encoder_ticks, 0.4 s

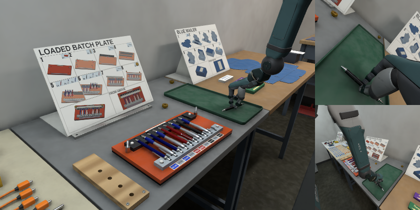R joints 103 45 127 -30 0, -31 -457 20, 0 -1 -100, -22 -97 1, 0, tips 15 38 124, 16 59 127, 6 44 72. Torso joints 727. Base. Camera 930 -78 460, -69 -58 -42, -66 75 5
3221,2561,3497,1707,2045,0,15,38,124,16,59,127,6,44,72,727,0,0,2048

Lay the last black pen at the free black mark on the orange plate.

3221,2551,3502,1719,2044,0,16,42,123,17,49,124,6,44,70,727,0,0,2048
